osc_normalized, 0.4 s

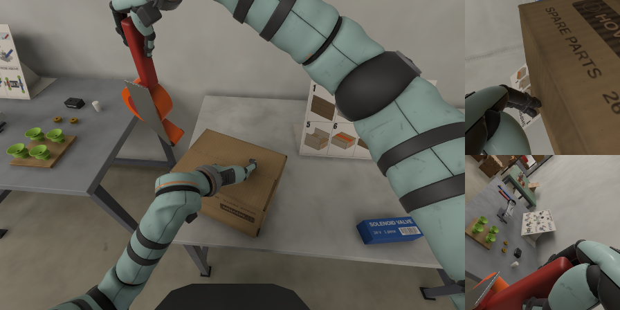R 515 175 463, 22 19 -96, 42 87 27, 16, tips 13 23 104, 18 51 105, 3 53 105. L 432 0 202, 82 1 -57, -5 100 -5, 81, tips 10 7 102, 19 -92 103, 4 -89 105. Base. Head 0 45. Camera 122 1 619, 64 0 -77, 0 -100 0

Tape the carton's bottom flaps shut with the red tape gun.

[0.000, 0.000, 0.000, 0.000, 0.000, 0.000, 0.98, 0.012, -0.001, 0.004, -0.003, -0.008, -0.010, 0.000, 0.000, 0.000, 0.000, 0.000, 0.000, 0.000, 0.000, 0.000, -1.00, 0.004, 0.001, 0.006, -0.009, 0.007, 0.004, 0.000, 0.000, 0.000, 0.000, 0.000, 0.000, 0.000, 0.000]
